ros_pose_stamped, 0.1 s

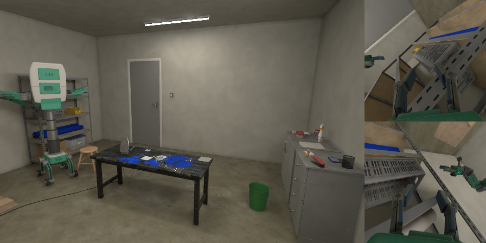R 485 -300 1187, 18 76 -63, -49 62 61, 52. L 462 11 1049, 45 -80 -40, 25 54 -81, 44. Base. Camera -3473 908 1512, 65 -74 -19, -75 -66 1
right_pose: {position: {x: 0.4854, y: -0.2997, z: 1.1865}, orientation: {x: -0.195, y: 0.880, z: 0.389, w: 0.188}}
right_gripper: {position: 0.0522}
left_pose: {position: {x: 0.4615, y: 0.0114, z: 1.0491}, orientation: {x: -0.005, y: 0.835, z: -0.480, w: 0.267}}
left_gripper: {position: 0.0444}
base: {forward: 0.0000, left: 0.0000, turn_left: 0.000}

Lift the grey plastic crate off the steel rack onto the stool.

right_pose: {position: {x: 0.5012, y: -0.3190, z: 1.1736}, orientation: {x: -0.220, y: 0.858, z: 0.398, w: 0.238}}
left_pose: {position: {x: 0.4607, y: 0.0019, z: 1.0286}, orientation: {x: -0.036, y: 0.816, z: -0.466, w: 0.340}}
base: {forward: -0.0001, left: -0.0002, turn_left: 0.000}
